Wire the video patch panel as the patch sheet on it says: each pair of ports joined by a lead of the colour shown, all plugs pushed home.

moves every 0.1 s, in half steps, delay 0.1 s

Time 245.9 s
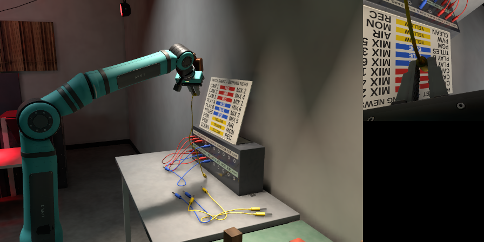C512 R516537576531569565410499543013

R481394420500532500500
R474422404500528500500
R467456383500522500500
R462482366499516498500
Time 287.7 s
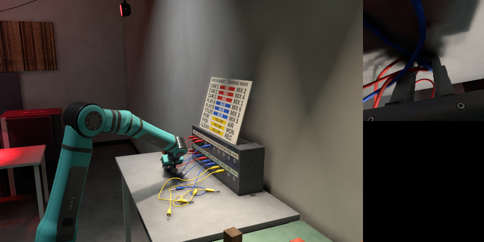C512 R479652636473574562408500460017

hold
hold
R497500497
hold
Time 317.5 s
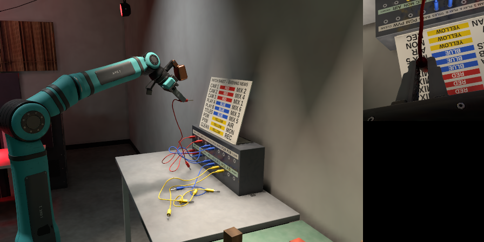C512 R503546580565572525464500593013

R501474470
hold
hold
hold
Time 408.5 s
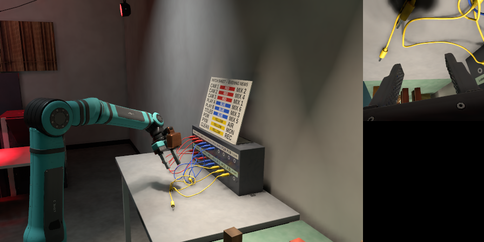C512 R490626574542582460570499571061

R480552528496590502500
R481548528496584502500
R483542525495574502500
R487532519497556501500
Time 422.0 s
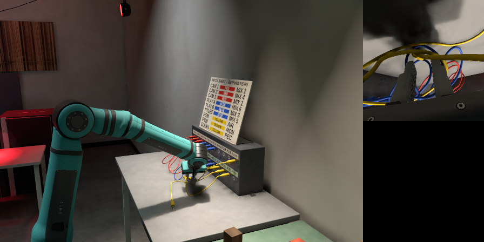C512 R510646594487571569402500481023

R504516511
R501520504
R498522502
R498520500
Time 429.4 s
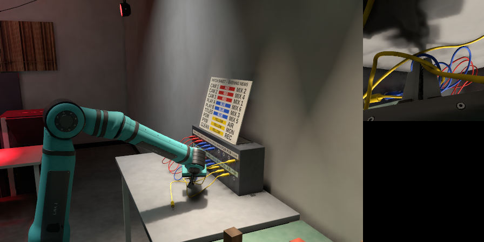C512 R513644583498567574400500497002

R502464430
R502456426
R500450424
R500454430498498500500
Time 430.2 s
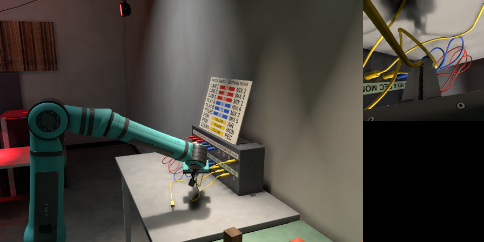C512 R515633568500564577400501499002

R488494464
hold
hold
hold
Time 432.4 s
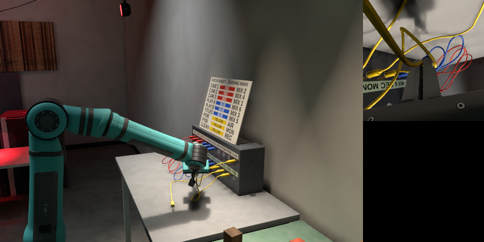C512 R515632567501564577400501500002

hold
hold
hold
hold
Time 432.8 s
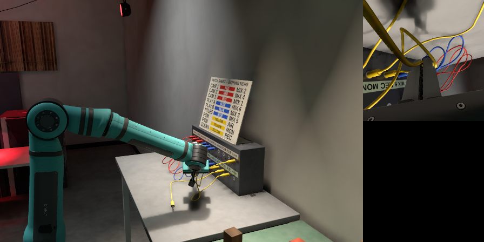C512 R515632567501564577400501500002

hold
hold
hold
R488502470
R486510478486492504500
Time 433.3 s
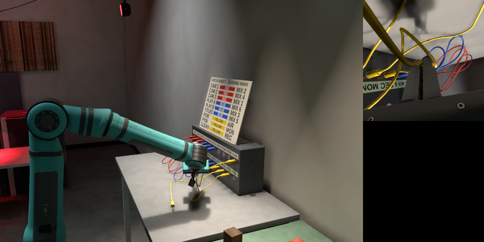C512 R515632567501564577400501500002

R482524490484492504500
R480536502482490504500
R480542514
R484544524486492504500
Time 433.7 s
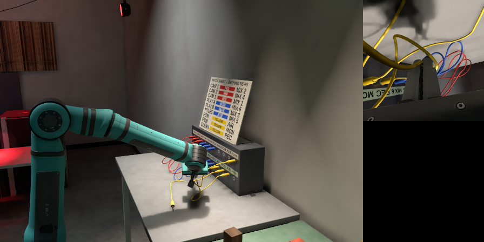C512 R513637570499567575400500498002

R485540532
R489536536
R493528532
R497520526
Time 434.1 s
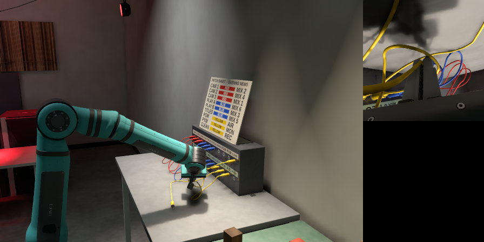C512 R511643575496570571400499495002

R497510516
hold
hold
hold
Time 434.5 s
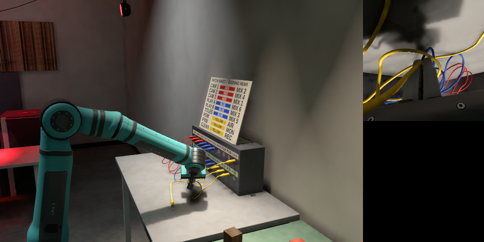C512 R511645578495571571400499495002

hold
hold
hold
R499498490
R499496482
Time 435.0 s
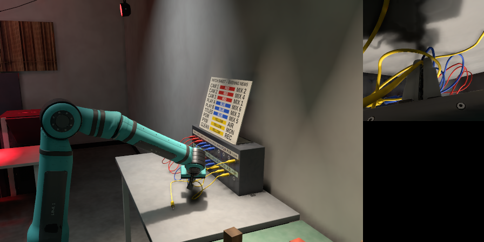C512 R511645579495570571400499495002

R500496470
R498496462
R499494452
R501490446
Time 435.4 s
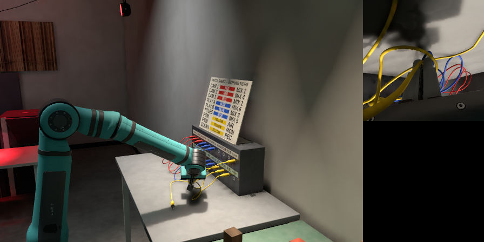C512 R511645575495570571400498495002

R503486442
R503486438
R503486444
R502488456
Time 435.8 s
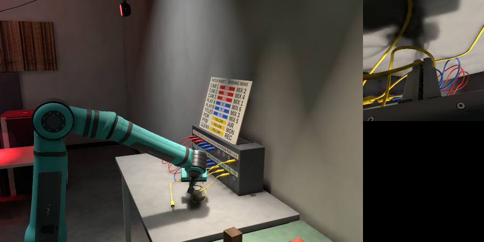C512 R512644565495570571400499495002

R501492474
hold
hold
hold
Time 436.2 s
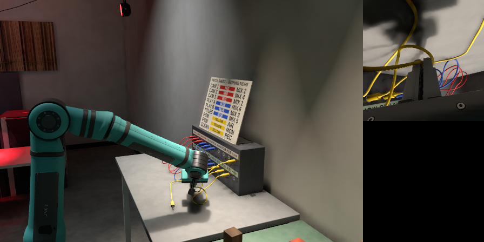C512 R512642560495570571400499495002

R500498496490500499500
R502498494480500499500
R505498490466500496500
R507498486454498496500
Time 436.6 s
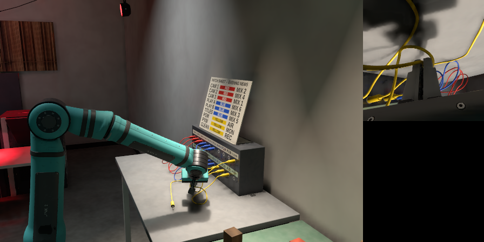C512 R512643559495573568400498495002

R509498480448500495500
R509494474450500495500
R510488462460500496500
R509480450472500497500
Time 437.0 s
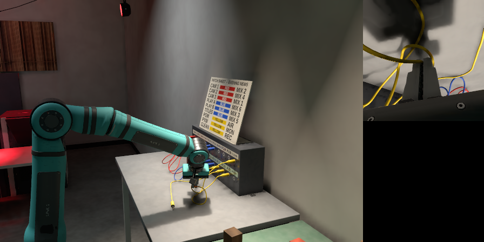C512 R514643557497587549400499495002

R503468444484502497500
R497454446496504500500
R486432453508508500500
R478416461520512501500
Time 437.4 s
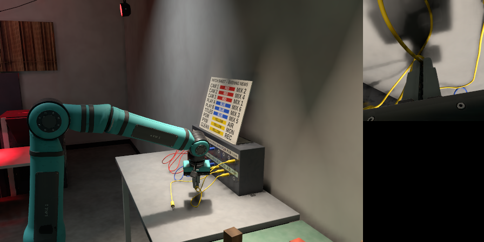C512 R515638548499594534400500496002

R475416471522512501500
R476432480520510500500
R486458490512506500500
hold
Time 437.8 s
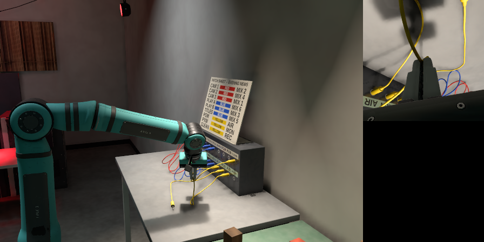C512 R511625543501590544400500502002

hold
hold
R498498498
hold
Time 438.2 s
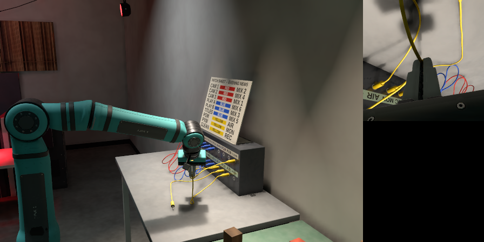C512 R511623543502588547400500504002

hold
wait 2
R500498500500510500500
R502498504496522500500
R504498508492538500500
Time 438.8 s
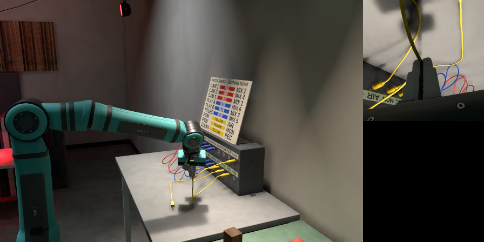C512 R511623542502588547400500504002

R507498509488550501500
R510496511488558502500
R511496512492562502500
R510494511498562501500
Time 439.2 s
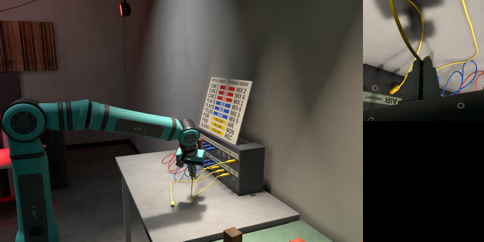C512 R512623544512591539405500530002

R510494513503562497500
R511492512508562493500
R511492512509562492500
R510492510508554491500
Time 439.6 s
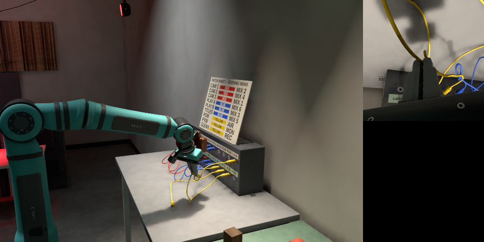C512 R514623546526591532422500563002

R507494507506540492500
R503494503505524494500
hold
R498496499
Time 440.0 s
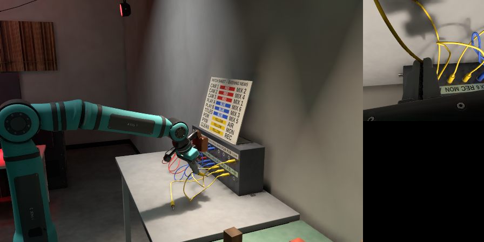C512 R516622548538588528441500581002

hold
hold
hold
R498508489502502497500
R498522474506504492500
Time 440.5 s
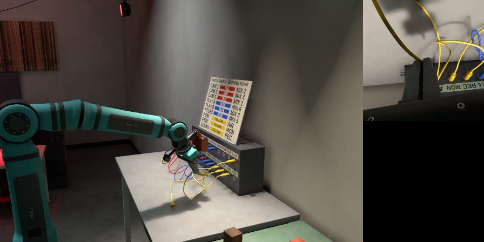C512 R516622548539588528443499582002

R497546452511506481500
R496564432516506472500
R494578419520508467500
R495584417519508467500
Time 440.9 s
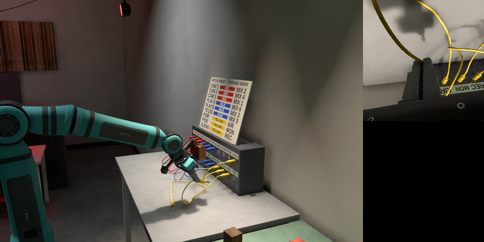C512 R516630540549581533445500584002

R495582430516508472500
R498574447510508480500
R498564468505504489500
R499556486
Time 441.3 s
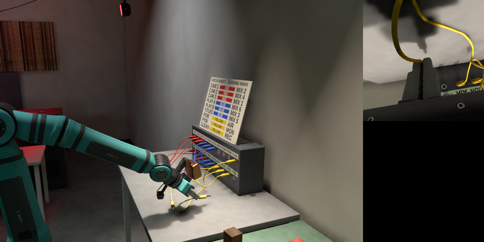C512 R515644529562569537449500586002

R498542496
R498530499
R498514499
R498504499500500500530
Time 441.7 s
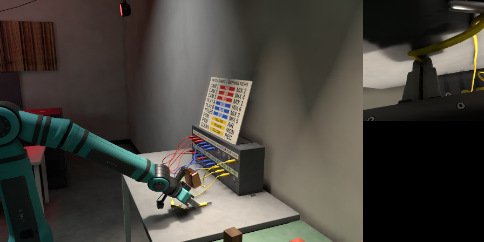C512 R515651528563569537449500586002

hold
hold
hold
hold
hold
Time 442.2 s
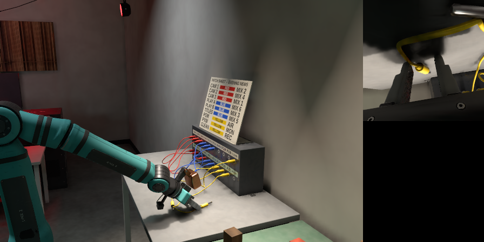C512 R515652528563569537449500586032

hold
hold
R499498502
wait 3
R502494501501498498518
R505492503501496498500
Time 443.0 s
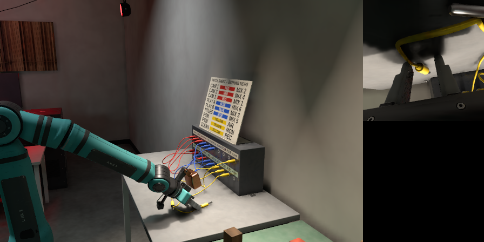C512 R515652528563569537449500586032

R517492506500490500500
R529494510500484500500
R538496512501480498500
R536500512503480499496
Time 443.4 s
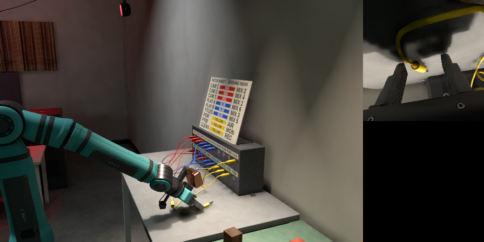C512 R518651529561569540445500583050

R526502509503484500500
R514502505
R503502502
hold
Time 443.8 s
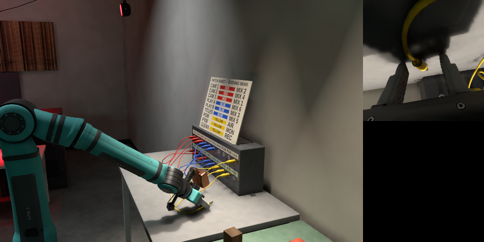C512 R523652531557568547437500577046

hold
hold
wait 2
R505498497498492499486
R511498496498484499460
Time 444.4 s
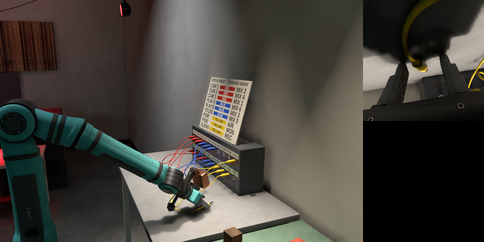C512 R523652531557568547436500577046

R511498496498484499460
R505498497500490500479
hold
hold
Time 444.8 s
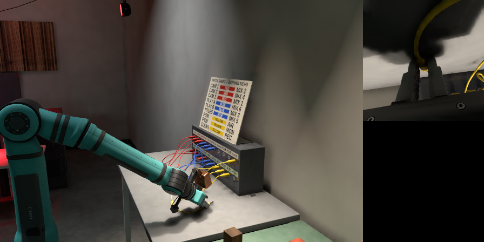C512 R525652531553568551431500572013

hold
R499488499
R497476500
R496454504500502500500
R493436510500504500500
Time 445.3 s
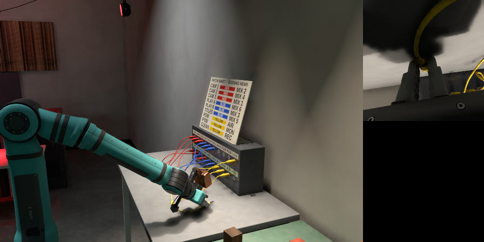C512 R525651531553568551430500572013

R488416527500508500500
R480406544499512501500
R471406561499518501500
R466410571500520500500
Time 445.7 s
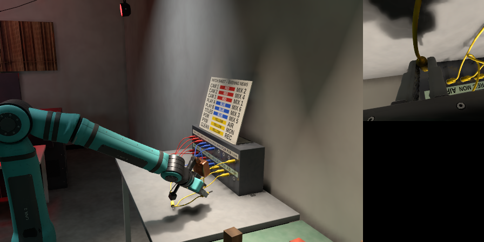C512 R523639534554569548433500575013

R464416577500522500500
R464420581500524500500
R467422585500524500500
R480428593500526500500
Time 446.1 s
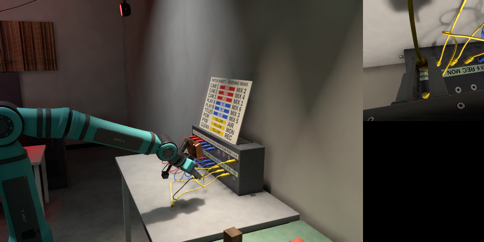C512 R518625547559569541443501582013

R499434602503524499500
R529450609503524499500
R555468613503520499500
R573488605501518498500
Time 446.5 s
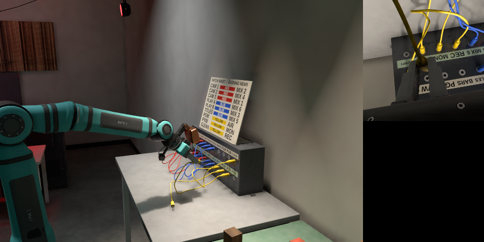C512 R517614564565569532456500590013

R581502592502514496500
R574510566
R563512547
R546510526501502498500
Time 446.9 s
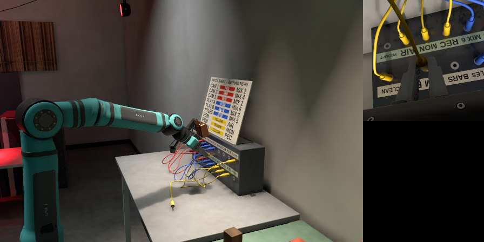C512 R530613580568569526464500593013

R531508514
R517504506
hold
hold
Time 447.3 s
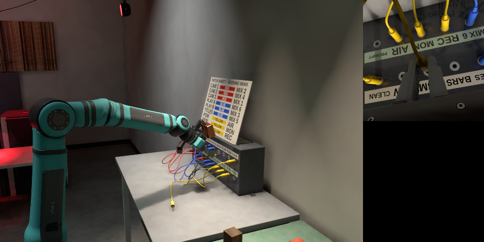C512 R536615584568568525465500594013

hold
hold
hold
R497496497
R498496495
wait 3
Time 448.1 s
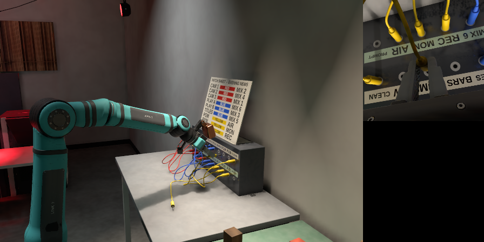C512 R537615584569568525465500594013

R506496502500498500500
R513496505
R521496508503498499500
R525496507
R529496509
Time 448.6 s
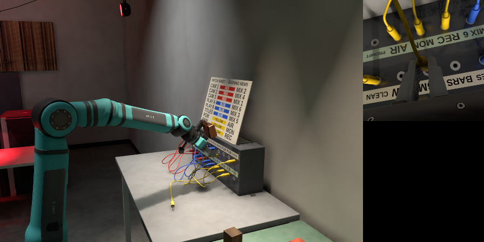C512 R539615585568568526464500593013

R532496510
R534498511
R534498511
R529498509
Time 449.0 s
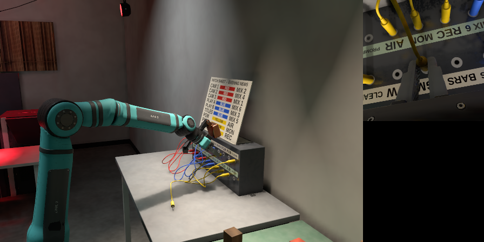C512 R544615587568568526464500593013

R524498509501498498500
hold
hold
R502498501
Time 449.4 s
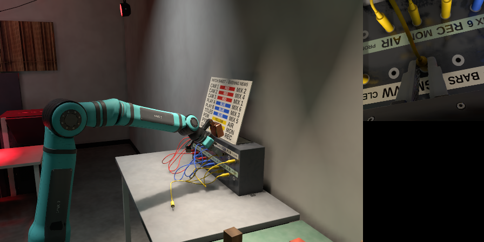C512 R546615588568569526464500593013

R496498499
R494498498
hold
hold
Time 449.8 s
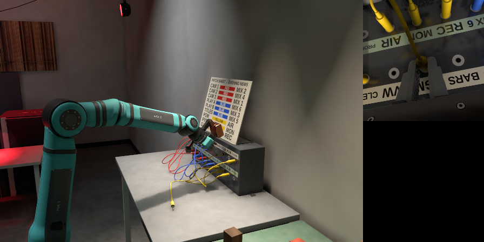C512 R546615588568568527464500593013

R499496497500500500500
R499496497500500500513
R499494497
R495492496500500500506
R486482492
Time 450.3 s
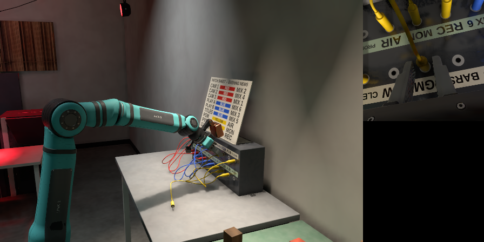C512 R546615588568568527464500593026

R473472487500504500504
R457464477500514500500
R445462464500526500507
R435466451500544500500
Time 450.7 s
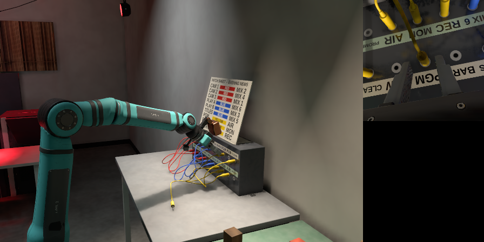C512 R543612586569568525466500594034

R431470440500560500508
R428478433500574500500
R426486428500582500507
R423494427498586500500
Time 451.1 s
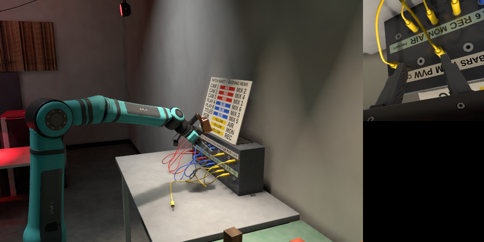C512 R533608579573568508490500600049

R422502426498588500504
R420520427498588500500
R416540427498588501500
R414564429498588501500
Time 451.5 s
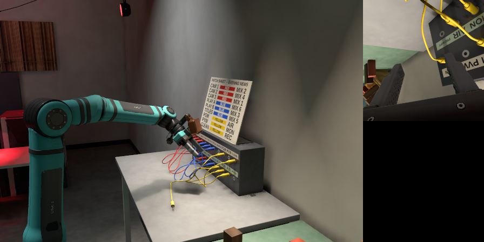C512 R519608565566568468544499590060

R413582430498588501500
R413594433497588503500
R412600434497588503500
R417594440498582503500
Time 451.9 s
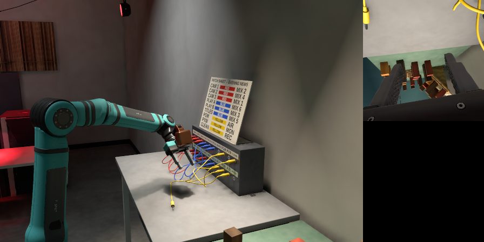C512 R504620554543568441582498557060

R425582450499572502500
R444562462499556502500
R459544475499540502500
R477524484
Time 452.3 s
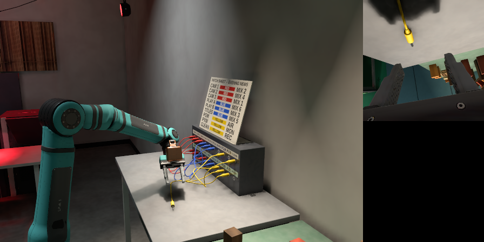C512 R493634546517568429598499521060

hold
hold
R498500498502502502500
hold
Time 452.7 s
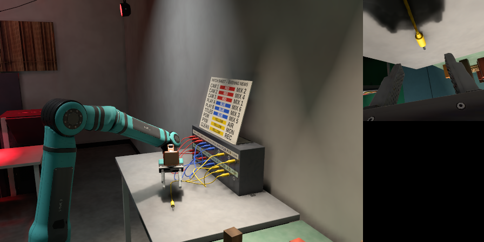C512 R489638543507568427600499508060

hold
R498498500500500500500
hold
hold
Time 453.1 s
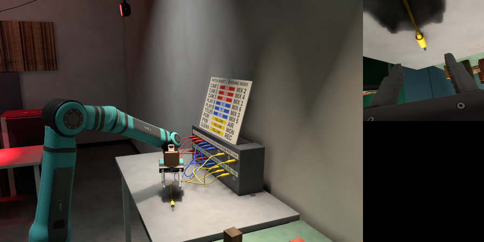C512 R489638543506568427600500508060

hold
hold
R501510488500498500472
R502522476
R503540460
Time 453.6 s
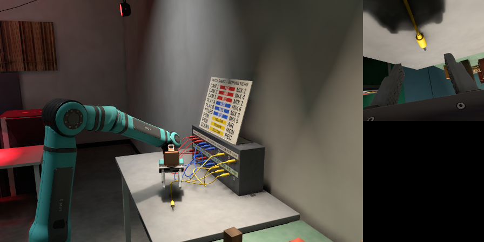C512 R489639543506568427600500508049

R504548454500498500500
R504550458
R503544470502498498500
R500536482
